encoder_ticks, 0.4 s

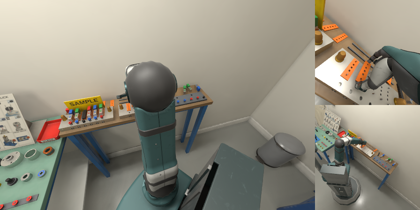R joints 34 5 123 14 3, 469 -260 63, 3 2 -100, 80 -60 1, 46, tips 15 5 124, 15 88 125, 6 45 65. Torso joints 544. Base. Head -53 44. Camera -11 108 600, 43 -57 -69, -80 -60 0
2440,2108,3451,2206,2082,46,15,5,124,15,88,125,6,45,65,544,0,0,2048,1446,2548

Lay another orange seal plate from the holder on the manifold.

2438,2115,3457,2200,2080,31,16,13,124,15,80,125,6,45,65,544,0,0,2048,1446,2548
